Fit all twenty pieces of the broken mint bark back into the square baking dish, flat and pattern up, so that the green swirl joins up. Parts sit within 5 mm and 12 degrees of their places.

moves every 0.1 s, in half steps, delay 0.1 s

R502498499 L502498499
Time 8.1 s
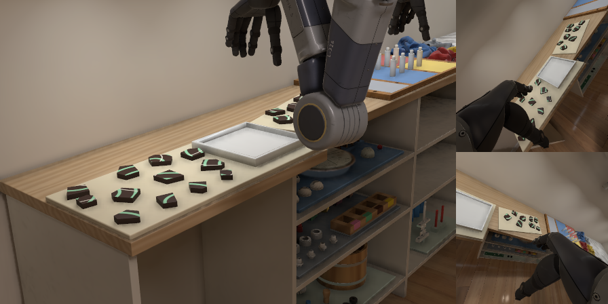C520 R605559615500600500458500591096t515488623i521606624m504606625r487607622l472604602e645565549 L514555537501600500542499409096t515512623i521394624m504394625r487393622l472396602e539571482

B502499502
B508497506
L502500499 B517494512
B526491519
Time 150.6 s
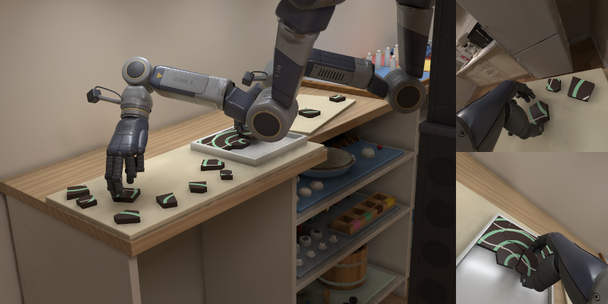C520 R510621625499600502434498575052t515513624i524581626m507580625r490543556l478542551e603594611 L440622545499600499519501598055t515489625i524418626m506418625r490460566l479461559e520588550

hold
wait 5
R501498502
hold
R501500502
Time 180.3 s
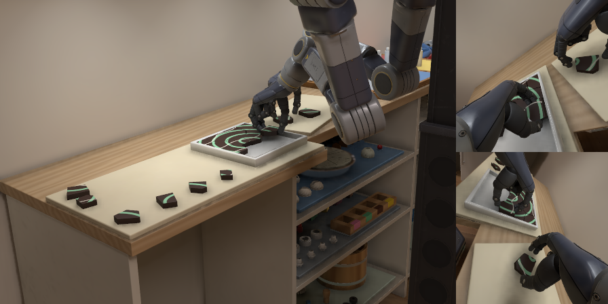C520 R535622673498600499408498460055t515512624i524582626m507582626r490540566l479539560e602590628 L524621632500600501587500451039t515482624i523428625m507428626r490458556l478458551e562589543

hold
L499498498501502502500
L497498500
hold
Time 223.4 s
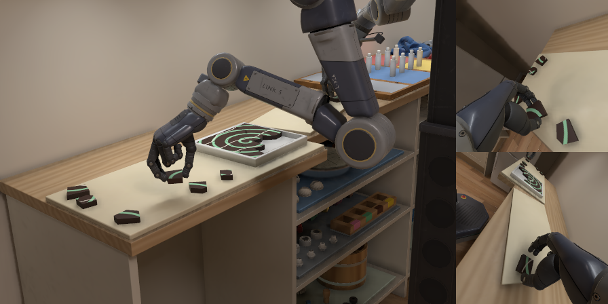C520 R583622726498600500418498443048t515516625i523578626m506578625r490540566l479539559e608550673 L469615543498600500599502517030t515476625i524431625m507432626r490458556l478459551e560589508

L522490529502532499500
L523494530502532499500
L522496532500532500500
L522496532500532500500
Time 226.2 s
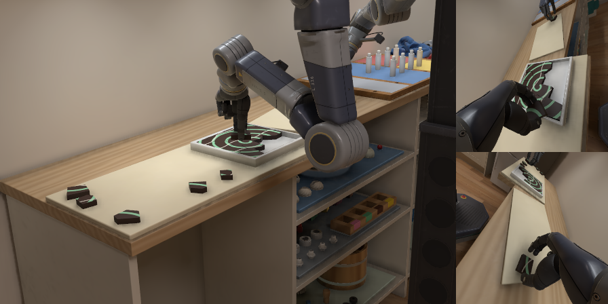C520 R583622726498600500418498443048t515516625i523578626m506578625r490540566l479539559e608550673 L505611594501600501498501400030t515476625i524431625m507432626r490458556l478459551e545593517

L522502532500532500500
L522502532500532500500
L522504529502534499500t502490498m499505498r500499500
L522504529502534499500
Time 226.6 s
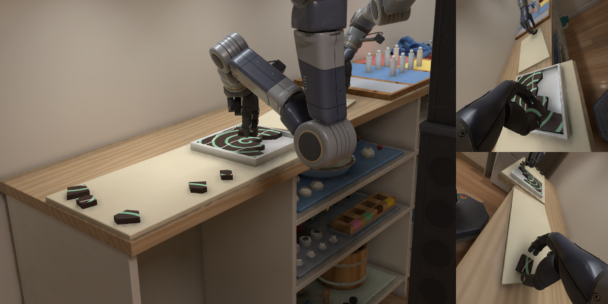C520 R583622726498600500418498443048t515516625i523578626m506578625r490540566l479539559e608550673 L510611602501600500473501404030t515476625i524431625m507432626r490458556l478459551e541594525

L523502530500532500500
L524504532500532500500
L523508530500532500500
L520514530500530500500
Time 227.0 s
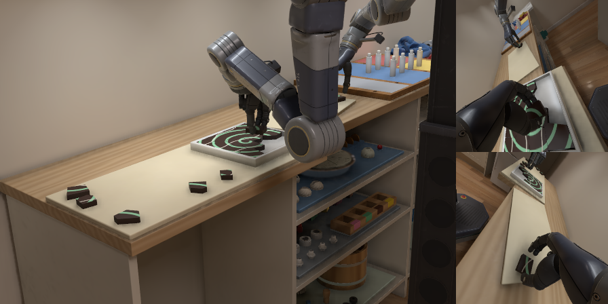C520 R583622726498600500418498443048t515516625i523578626m506578625r490540566l479539559e608550673 L515613609501600500449501414030t516476625i524431625m506432625r490457556l478459551e537594533

L520522530502530499500
L515526521502522499500
L508526509500510500500
L503520500
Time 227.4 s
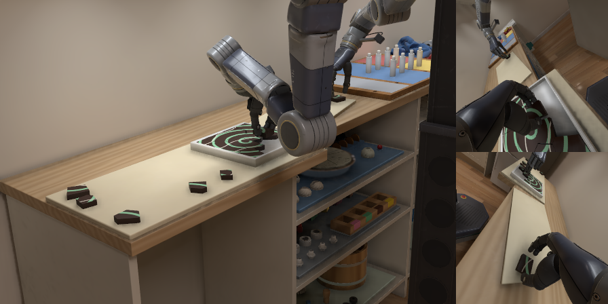C520 R583622726498600500418498443048t515516625i523578626m506578625r490540566l479539559e608550673 L518618615502600500434501425030t516476625i524431625m506432625r490457556l478459551e536593538

L502512496
L502506496t500490498m500504499
hold
hold
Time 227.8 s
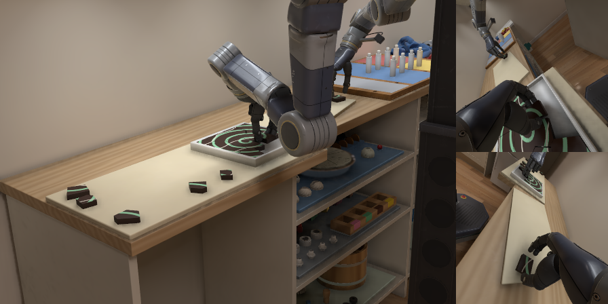C520 R583622726498600500418498443048t515516625i523578626m506578625r490540566l479539559e608550672 L519620615502600500434501425030t516476625i524431625m506432625r490457556l478459551e536593537

hold
hold
hold
L499500498501504502500
L496500498501508502500
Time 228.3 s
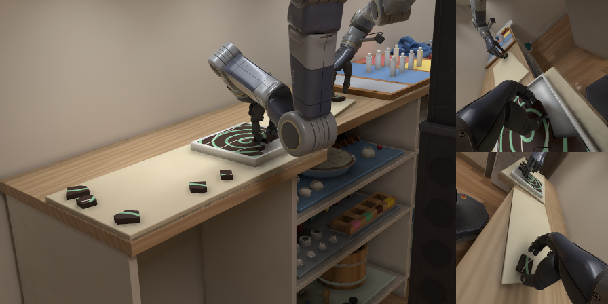C520 R583622726498600500418498443048t515516625i523578626m506578625r490540566l479539559e608550673 L518620615501600500433501426030t515476625i524431625m506432625r490457556l478459551e536593537

L496500498500506500500
L499502498500504500500
L500502497
L500502497
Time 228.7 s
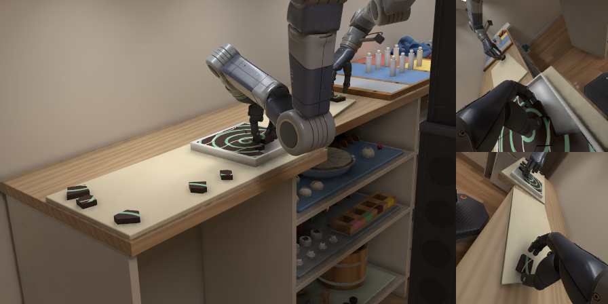C520 R583622726498600500418498443048t515516625i523578626m506578625r490540566l479539559e608550673 L518621615501600500430501428030t515476625i524431625m506432625r490457556l478459551e535593538

L499502496
hold
L499500498
L499500498500498500500
L497500497
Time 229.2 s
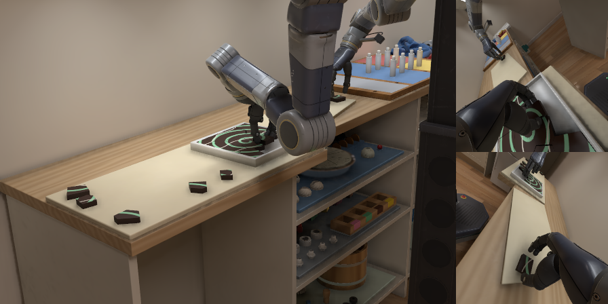C520 R583622726498600500418498443048t515516625i523578626m506578625r490540566l479539559e608550673 L518621615501600500430501428030t515476625i524431625m506432625r490457556l478459551e535593538

Lt499490497i499505499
L497500497
L497500497
hold
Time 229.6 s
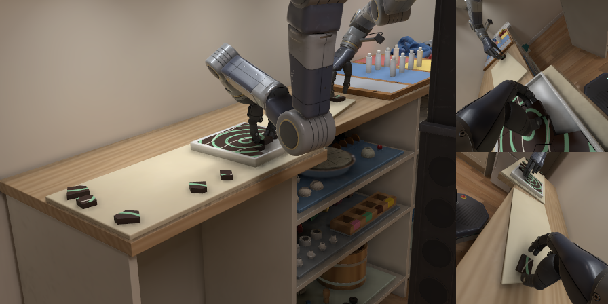C520 R583622726498600500418498443048t515516625i523578626m506578625r490540566l479539559e608550673 L517621615501600500431500428030t515476624i524431625m506432625r490457556l478459551e535593538

hold
hold
hold
hold
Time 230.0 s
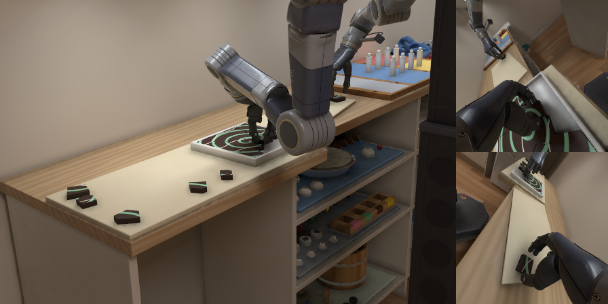C520 R583622726498600500418498443048t515516625i523578626m506578625r490540566l479539559e608550673 L517621615501600500431501428030t514476624i524431625m506432625r490457556l478459551e535593538

hold
L503498497
hold
L503500497t501491499
hold
Lt501493499i499504500m500503499
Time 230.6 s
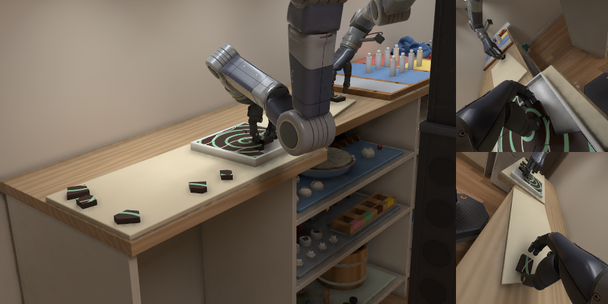C520 R583622726498600500418498443048t515516625i523578626m506578625r490540566l479539559e608550673 L518621615501600500431501428030t514476624i524431625m506432625r490457556l478459551e535593538

Lt500497500i500501500m500501500
Lt500501500i500499500m500499500
Lt500502500i500498500m500498500
Lt500503500i500497500m500497500
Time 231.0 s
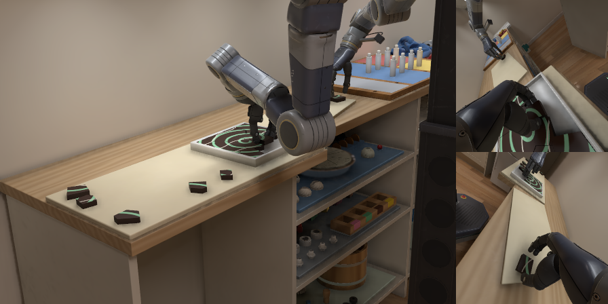C520 R583622726498600500418498443048t515516625i523578626m506578625r490540566l479539559e608550673 L518621615501600500431500428033t514478624i523430626m506430626r490457556l478459551e535593538

Lt500504500i500496500m500496500
Lt500504500
Lt500504500
Lt500504500
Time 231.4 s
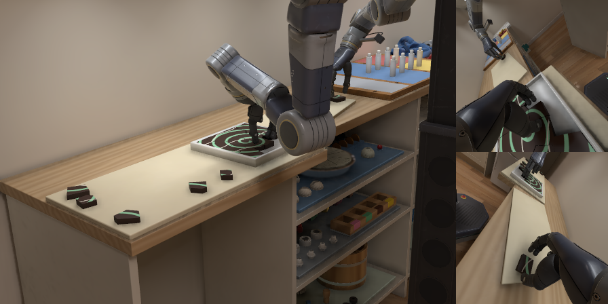C520 R583622726498600500418498443048t515516625i523578626m506578625r490540566l479539559e608550673 L518621615501600500431500428040t514481624i524426626m506426626r490457556l478459551e535593538

hold
Lt500502500
Lt500501499
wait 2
Lt501498501i500499500m500498500r500502503l500501501
Lr500501503l501502505
Lr500502507l500501504
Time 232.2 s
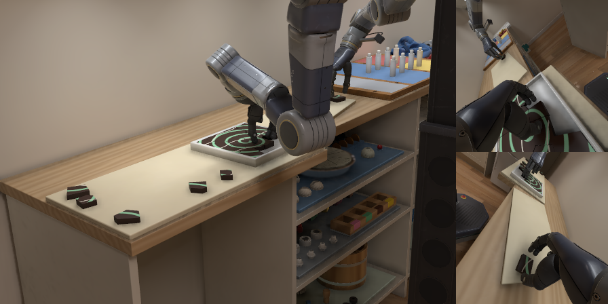C520 R583622726498600500418498443048t515516625i523578626m506578625r490540566l479539559e608550673 L518621615501600500431501428043t514483624i524425626m506425626r490458558l478459552e535593538

Ll500501503
Lt501499500r500501504l500500502
hold
L500494497t501499500l501500502
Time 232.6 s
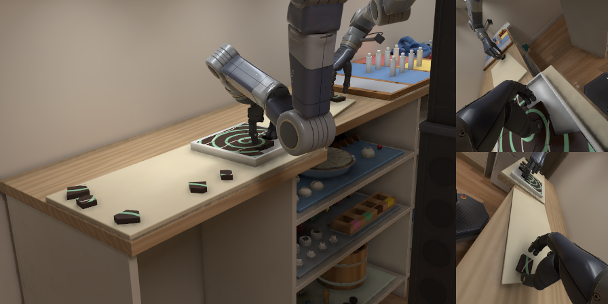C520 R583622726498600500418498443048t515516625i523578626m506578625r490540566l479539559e608550673 L517621615501600500431500428042t514482624i524425626m506424626r490459564l478460556e535593538

L498486494502498499500
L493474485r500500501
L484466472500496500500l500500501
L472470455500492500500r500500502l500500502
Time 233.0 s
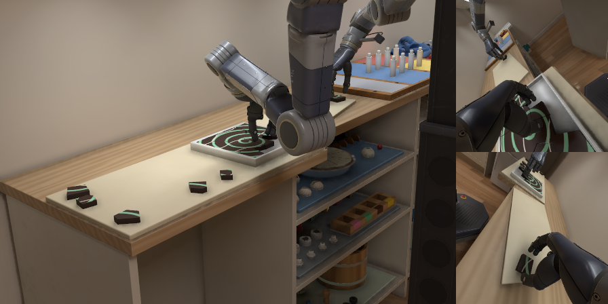C520 R583622726498600500418498443048t515516625i523578626m506578625r490540566l479539559e608550673 L516617613501600500432501427042t515481624i524425626m506424626r490460564l479461558e535593538

L462478443500490500500
L456484435500490500500
L452490431500490500500
L452494431499490498500
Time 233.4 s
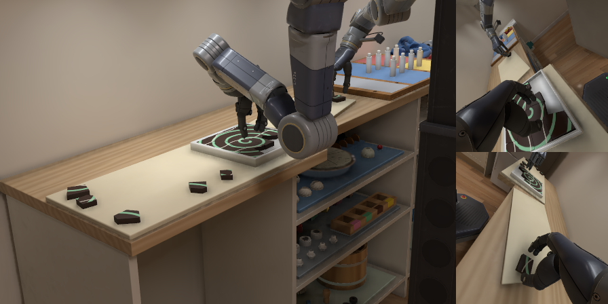C520 R583622726498600500418498443048t515516625i523578626m506578625r490540566l479539559e608550673 L507613601501600501437501422042t515481624i524425626m506424626r490460566l479461560e536594533

L453494430499490498500t500501500
L452494425500488500500
L451496426500488500500
L461496441498490501500
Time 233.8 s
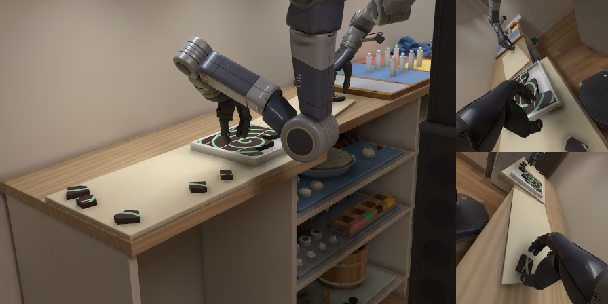C520 R583622726498600500418498443048t515516625i523578626m506578625r490540566l479539559e608550673 L497612585502600501445502417042t515482624i524425626m506424626r490460566l479461560e537594532

L473498460498494501500
L477498467500496500500
L476496468500496500500e484500490
L477498467500494500500i500499500e479500476
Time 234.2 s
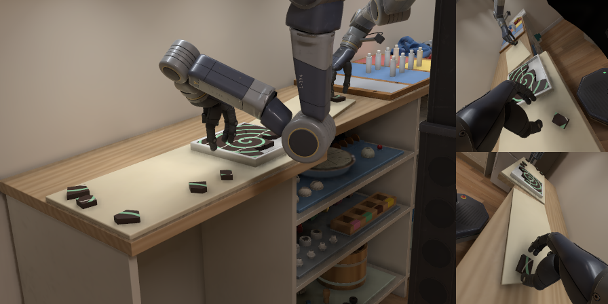C520 R583622726498600500418498443048t515516625i523578626m506578625r490540566l479539559e608550673 L490611577502600501449502414042t515482624i524425626m506424626r490460566l479461560e535594531

L477500464499494498500e481500472
L476500463500494500500e481500474
L473500462500494500500e481498474
L475500461500494500500e481498474
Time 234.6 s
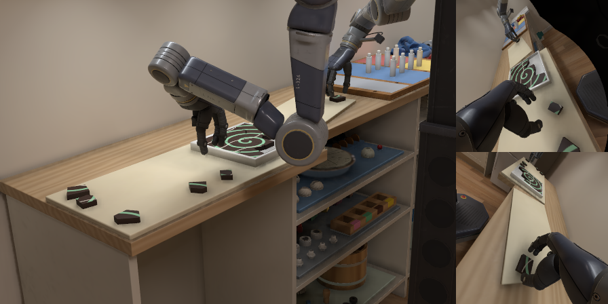C520 R583622726498600500418498443048t515516625i523578626m506578625r490540566l479539559e608550673 L485611569502600501452502412043t515482624i524424626m506424626r490460566l479461560e531594525

L467498452500492500500e477496467
L459498440500490500500e473494460
L453500430500490500500t500501500e472490458
L449500425500488500500e471488459
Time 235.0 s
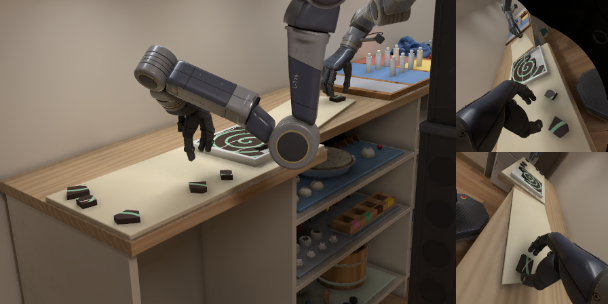C520 R583622726498600500418498443048t515516625i523578626m506578625r490540566l479539559e608550673 L477611558502600501458502409043t515482624i524424626m506424626r490460566l479461560e526593517

L446500425500488500500e468488462
L446500425500488500500e466486463
L448502426500488500500m500499500e469484458
L451504426500488500500e473478447
